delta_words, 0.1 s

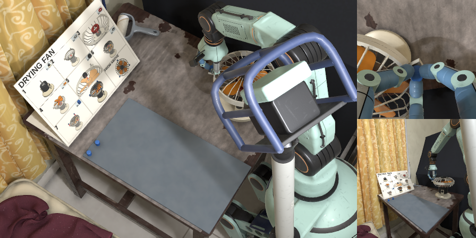R 83 1479 996, 0 100 0, -27 0 96, 9, tips 0 -12 145, 11 7 145, -11 6 145. Base. Camera 1664, -2 88 48, 100 2 0

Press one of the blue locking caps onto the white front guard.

R right 0 open 7t500496500i504502500m496502500 B500500500
